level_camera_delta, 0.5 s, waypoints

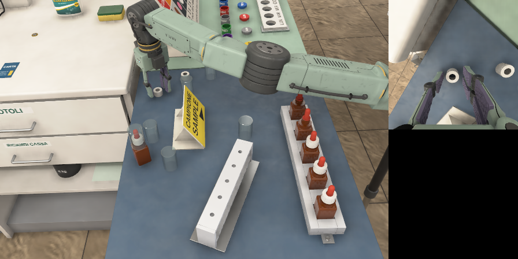R -167 690 868, 0 100 0, 82 0 57, 42. Base. Camera 715, -6 71 70, 100 8 0

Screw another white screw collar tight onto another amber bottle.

R500500500500500500481
